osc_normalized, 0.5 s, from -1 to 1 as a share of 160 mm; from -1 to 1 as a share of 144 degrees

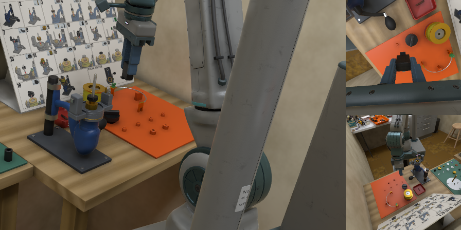R 531 -105 168, 1 0 -100, 99 -10 1, 26. Camera -370 492 564, 69 -59 -42, -56 -80 19

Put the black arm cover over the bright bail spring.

[-0.455, 0.501, 0.284, 0.000, -0.001, 0.118, 1.00]
